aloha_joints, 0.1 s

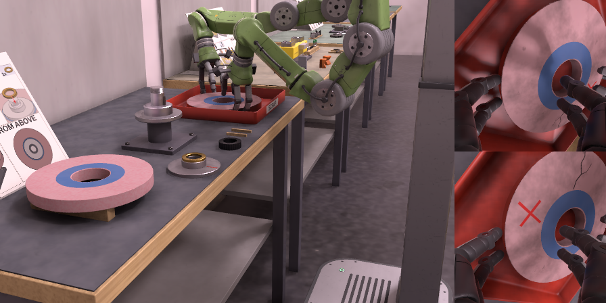R joints -3 51 17 25 146 140 0, 614 -89 45, -29 31 -90, -62 66 43, 77, tips 18 -45 147, 18 48 147, -18 48 147, -18 -48 147. L joints -13 -6 25 108 147 131 -76, 486 44 45, 31 -32 -90, 60 -66 45, 79, tips 18 48 147, 18 -47 146, -18 -50 147, -18 48 147. Torso joints 694. Base. Camera -100 1569 439, 35 -88 -33, -93 -37 -2
[-0.220, -0.110, 0.439, 1.893, 2.562, 2.294, -1.330, 0.63, 0.018, 0.048, 0.147, 0.018, -0.047, 0.146, -0.018, -0.050, 0.147, -0.018, 0.048, 0.147, -0.049, 0.887, 0.294, 0.445, 2.552, 2.445, -0.004, 0.61, 0.018, -0.045, 0.147, 0.018, 0.048, 0.147, -0.018, 0.048, 0.147, -0.018, -0.048, 0.147, 0.694, 0.000, 0.000, 0.000]

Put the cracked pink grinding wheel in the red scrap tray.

[-0.227, -0.104, 0.450, 1.875, 2.531, 2.325, -1.344, 0.50, 0.018, 0.048, 0.147, 0.018, -0.038, 0.145, -0.018, -0.048, 0.147, -0.018, 0.047, 0.147, -0.049, 0.887, 0.296, 0.446, 2.546, 2.443, -0.003, 0.63, 0.018, -0.047, 0.147, 0.018, 0.048, 0.147, -0.018, 0.048, 0.147, -0.018, -0.048, 0.147, 0.694, 0.000, 0.000, 0.000]
